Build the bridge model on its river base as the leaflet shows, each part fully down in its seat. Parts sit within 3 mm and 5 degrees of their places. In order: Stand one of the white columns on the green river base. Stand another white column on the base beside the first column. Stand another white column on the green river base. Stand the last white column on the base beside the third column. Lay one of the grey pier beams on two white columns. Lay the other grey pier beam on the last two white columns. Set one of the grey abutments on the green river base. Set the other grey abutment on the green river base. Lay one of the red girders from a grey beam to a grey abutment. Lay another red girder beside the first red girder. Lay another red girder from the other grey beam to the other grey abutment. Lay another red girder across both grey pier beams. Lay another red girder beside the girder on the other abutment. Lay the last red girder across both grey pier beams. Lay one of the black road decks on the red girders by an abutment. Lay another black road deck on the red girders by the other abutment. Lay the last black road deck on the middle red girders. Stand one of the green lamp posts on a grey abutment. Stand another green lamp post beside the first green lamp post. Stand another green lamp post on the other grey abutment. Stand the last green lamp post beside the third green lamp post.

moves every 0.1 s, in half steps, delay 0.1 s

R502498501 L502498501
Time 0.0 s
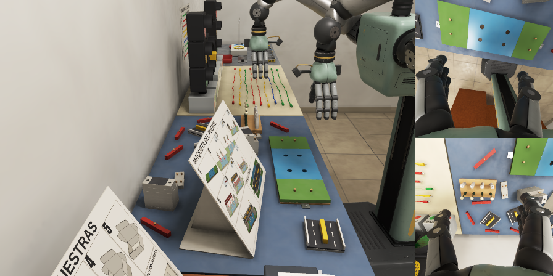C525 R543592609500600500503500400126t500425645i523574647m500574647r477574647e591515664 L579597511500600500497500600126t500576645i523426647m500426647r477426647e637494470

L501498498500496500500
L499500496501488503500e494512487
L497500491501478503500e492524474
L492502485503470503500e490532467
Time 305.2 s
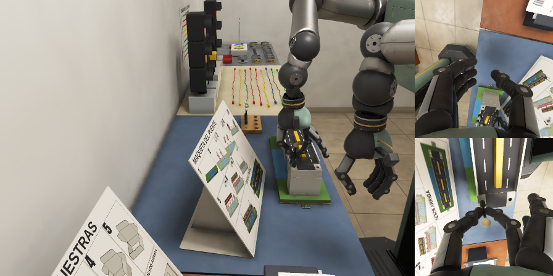C525 R553620475510599500599490492000t500491645i523583642m500508647r477583642e570521541 L575608410506600500400506497026t500522645i523479647m500479647r477479647e629522370

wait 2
Rt500506497m500489495
Rt500507497i500498501m500487494r500498501
Rt500508497i500496502m500486494r500496502
Rt500505498m500491496
Ri500499500r500499501
Rt500506498i500502499m500490496r500501499
Rt500505499i500501499m500492497r500501500
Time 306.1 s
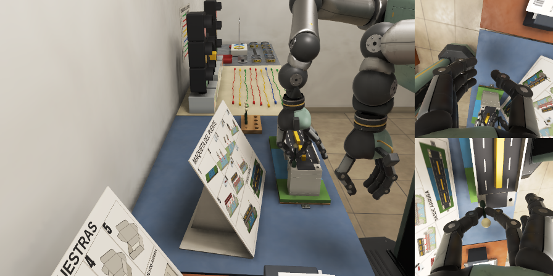C525 R553621475510599500599490492000t500491645i523581643m500508647r477581643e570521541 L575608410506600500400506497026t500522645i523479647m500479647r477479647e629522370

Rt500502499i500500501m500497499
Rt500499500i500499501m500501500r500499500
hold
Rt500499500m500501500r500499500
Rt500499500
Rt500497500m500503500
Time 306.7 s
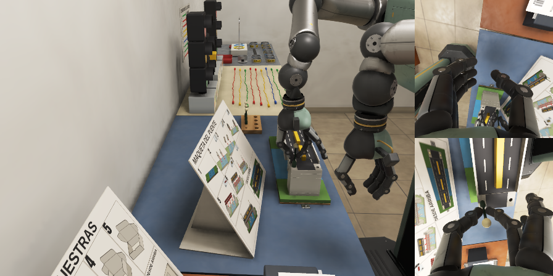C525 R553621475510599500599490492003t500489645i523581644m500510647r477580644e570522541 L575608410506600500400506497026t500522645i523479647m500479647r477479647e629522370

Rt500492499i500507496m500506499r500507496
Rt500490499i500513492m500509499r500512493
Rt500489500i500516489m500510500r500513492
Ri500513491m500508500r500515491
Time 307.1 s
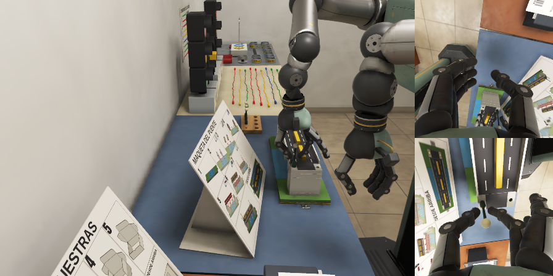C525 R553621475510599500599490492016t500483645i523588640m500516646r477588639e570522541 L575608410506600500400506497026t500522645i523479647m500479647r477479647e629522370

Ri500510493r500511492
Ri500506495r500508494
Ri500504497r500504496
Rr500503498
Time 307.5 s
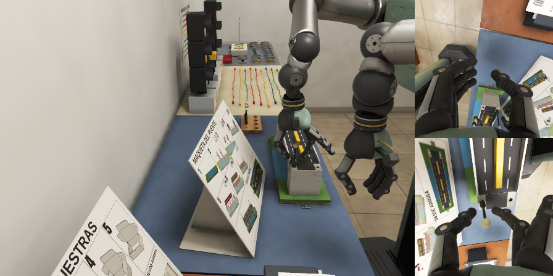C525 R553621475510599500599490492028t500477645i523601631m500522647r477600631e570522541 L575608410506600500400506497026t500522645i523479647m500479647r477479647e629522370

Ri500504497
Ri500502498
hold
Ri500501499
R502490502i500503498
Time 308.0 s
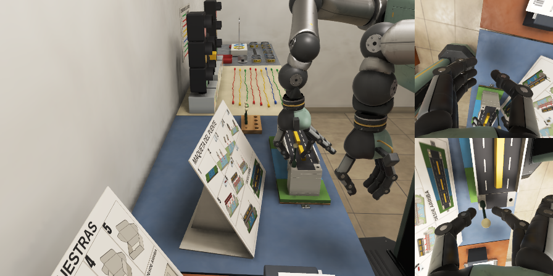C525 R553621475510599500599490492029t500476645i523601631m500523647r477603629e570522541 L575608410506600500400506497026t500522645i523479647m500479647r477479647e629522370

R502482502
R503472504i500502498
R503464504
R502456502
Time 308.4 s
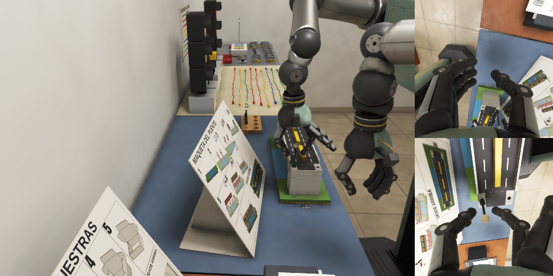C525 R553617475510599500599490492029t500476645i523603629m500523647r477603629e571518542 L575608410506600500400506497026t500522645i523479647m500479647r477479647e629522370

R501454504
R499464516501500504500
R497476531501500506500
R496484549501500506500
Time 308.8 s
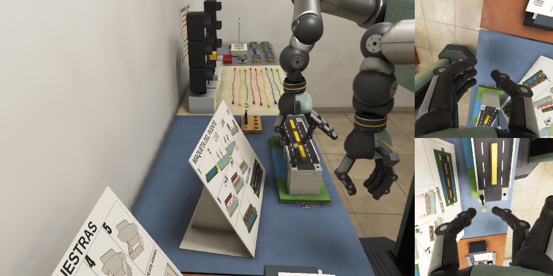C525 R553609476509600500599491492029t500476645i523603629m500523647r477603629e571514544 L575608410506600500400506497026t500522645i523479647m500479647r477479647e629522370

R492484566499500508500
R491492574
R494500576e493490560
R493506574e497492557
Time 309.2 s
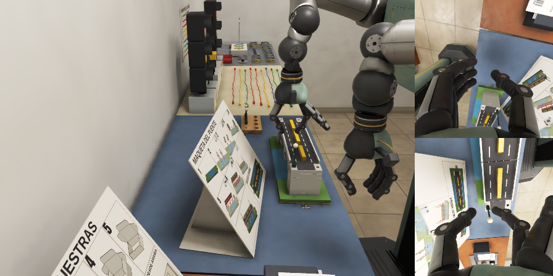C525 R551606489504600500600496492029t500476645i523603629m500523647r477603629e569511557 L575608410506600500400506497026t500522645i523479647m500479647r477479647e629522370

R491506574
R494504576
R494502576500500502500
R492504576
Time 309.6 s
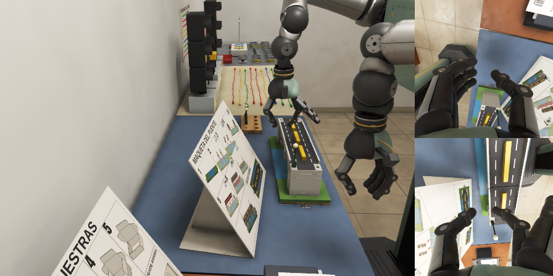C525 R549608505504600500600496492029t500476645i523603629m500523647r477603629e569509572 L575608410507600500400507497026t500522645i523479647m500479647r477479647e629522370

R491504574
R491504574
R493506574
R493504572502500502500e514496548
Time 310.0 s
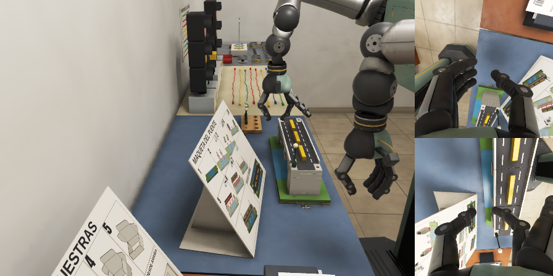C525 R546609522503600500600497492029t500476645i523603629m500523647r477603629e570510586 L575608410506600500400506497026t500522645i523479647m500479647r477479647e629522370

R491504572e516494548
R491502572e518500552
R492504576e520502553
R494504576
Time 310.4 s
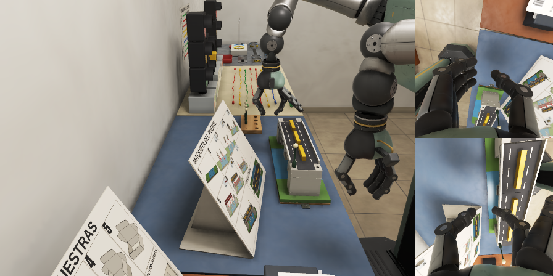C525 R544610538502600500600498492029t500476645i523603629m500523647r477603629e574509598 L575608410506600500400506497026t500522645i523479647m500479647r477479647e629522370

R492504576
R491506574500500502500
R491506574
R491504574
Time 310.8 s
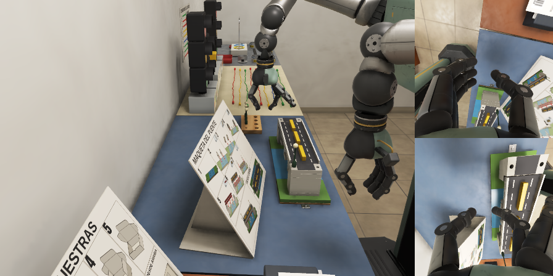C525 R541611554502600500600498492029t500476645i523603629m500523647r477603629e579510610 L575608410506600500400506497026t500522645i523479647m500479647r477479647e629522370

R491504574
R493506574e526502536
R493506574e526502534
R493504574500500502500e525506532
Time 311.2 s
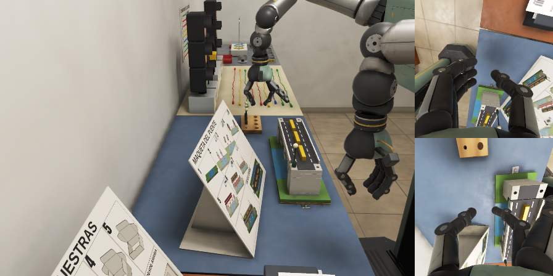C525 R539613570502600500600498492029t500476645i523603629m500523647r477603629e585512620 L575608410507600500400507497026t500522645i523479647m500479647r477479647e629522370

R491504574e525508532
R491508572e520510527
R491514570
R489518571e514528524
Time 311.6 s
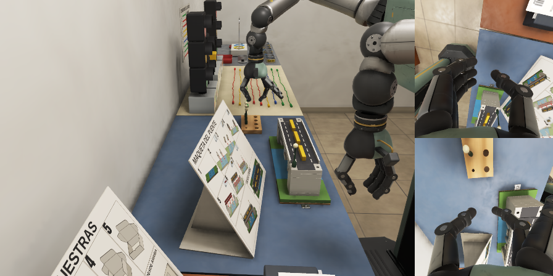C525 R537614586501600500600499492029t500476645i523603629m500523647r477603629e591513628 L575608411506600500400506497026t500522645i523479647m500479647r477479647e629522370

R488522569e512532522
R490524568
R490522566
R491526560
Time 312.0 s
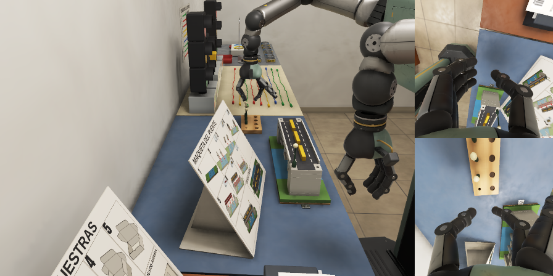C525 R534619601501600500600499492029t500476645i523603629m500523647r477603629e594519633 L575608411506600500400506497026t500522645i523479647m500479647r477479647e629522370

R492534552e502532510
R497548533e495540505
R500562514e490542500
R501560504e490542498
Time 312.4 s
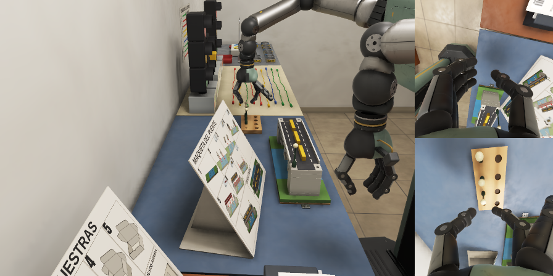C525 R532627612501600500600499492029t500476645i523603629m500523647r477603629e595525635 L575608411506600500400506497026t500522645i523479647m500479647r477479647e629522370

R502550500e489536496
R502536500
R502522500
R502510500
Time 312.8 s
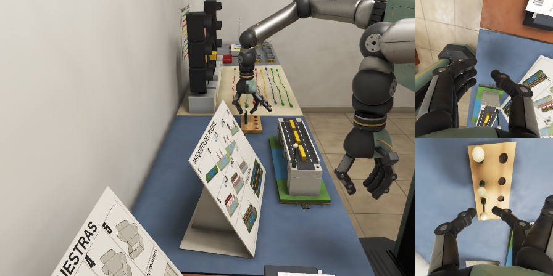C525 R532639613501600500600499492029t500476645i523603629m500523647r477603629e593532635 L575608411506600500400506497026t500522645i523479647m500479647r477479647e629521370

hold
hold
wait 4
R502498498
hold
